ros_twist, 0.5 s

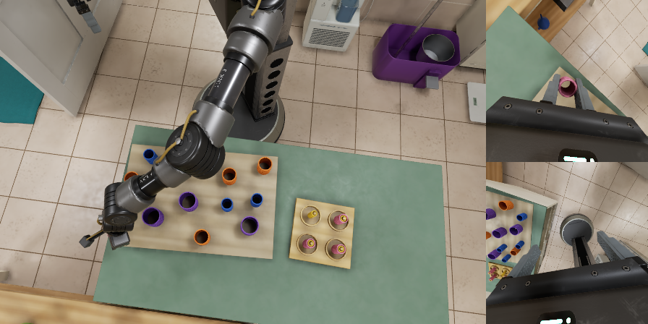R 454 60 427, 0 0 -100, 0 -100 0, 110. L 673 536 68, 39 -1 -92, -3 -100 0, 28. Camera 363 748 1101, -14 -25 -96, -91 41 3

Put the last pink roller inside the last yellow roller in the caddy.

right_twist: {linear: {x: 0.000, y: 0.000, z: 0.000}, angular: {x: 0.00, y: 0.00, z: 0.00}}
right_gripper: {position: 0.110}
left_twist: {linear: {x: -0.120, y: 0.039, z: 0.135}, angular: {x: 0.00, y: 0.01, z: 0.18}}
left_gripper: {position: 0.019}
